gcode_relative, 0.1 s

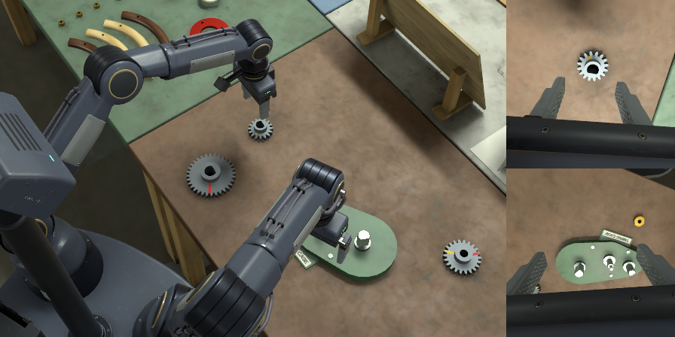R 318 -313 254, 0 0 -100, 0 100 0, 110. L 614 4 131, 0 0 -100, 44 90 0, 61. Camera -258 -590 1569, 43 30 -85, 53 -85 -4

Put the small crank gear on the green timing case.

T2 G91 G1 X3.8 Y0.0 Z-8.9 A0.0 B-0.2 C-0.8 S60.9
